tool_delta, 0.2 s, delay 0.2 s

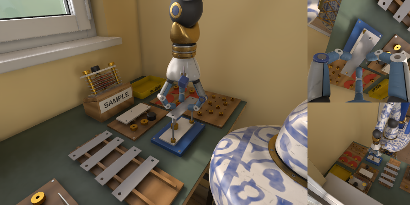R 70 264 438, 0 100 0, -79 0 62, 38, tips 0 -27 133, 23 15 132, -23 14 132. Base. Camera 365, -2 49 87, 100 5 0

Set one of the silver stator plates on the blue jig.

R500500510500500500496t500502499i500499499m500499499 B500500500
